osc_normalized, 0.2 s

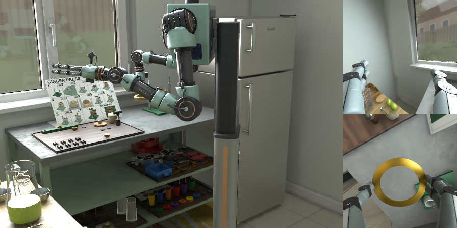R 422 -473 159, -9 -5 -99, 46 -89 0, 104, tips 0 -62 146, 12 59 147, -12 59 147. L 548 250 419, 100 -2 8, -1 -98 -18, 126, tips 0 75 145, 12 -74 147, -12 -74 147. Base. Camera -212 1731 650, 20 -95 -26, -98 -20 -1

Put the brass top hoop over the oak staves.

[-0.010, 0.002, 0.005, 0.000, 0.000, 0.000, -0.41, 0.000, 0.000, 0.000, 0.000, 0.000, 0.000, 0.000, 0.000, 0.000, -0.011, 0.004, 0.004, 0.000, 0.000, 0.000, -1.00, 0.000, 0.000, 0.000, 0.000, 0.000, 0.000, 0.000, 0.000, 0.000, 0.060, 0.000, -0.053]
